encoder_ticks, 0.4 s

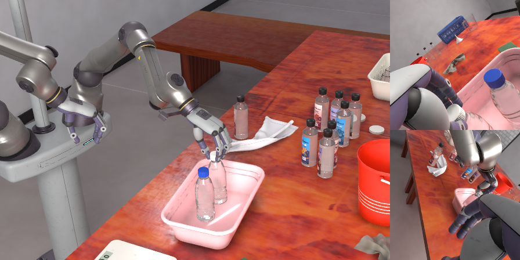R joints -16 15 100 6 44 -48, 469 -154 262, 0 -3 -100, 55 84 -2, 40, tips 16 23 137, 25 79 138, 6 80 138, -14 80 134. L joints -15 51 80 -86 29 85, 750 101 172, 20 2 -98, -97 -11 -20, 22, tips 17 -32 136, 24 -69 138, 6 -72 138, -13 -65 134. Camera 1712 -996 1096, -60 63 -49, 75 66 -6
1867,2213,3185,2120,2550,1498,40,16,23,137,25,79,138,6,80,138,-14,80,134,1872,2632,2953,1068,2382,3018,22,17,-32,136,24,-69,138,6,-72,138,-13,-65,134

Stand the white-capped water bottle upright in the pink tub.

1867,2214,3185,2120,2550,1498,39,16,23,137,25,79,138,5,80,138,-15,80,134,1873,2632,2956,1064,2381,3022,26,17,-30,136,24,-70,138,5,-74,138,-13,-68,134
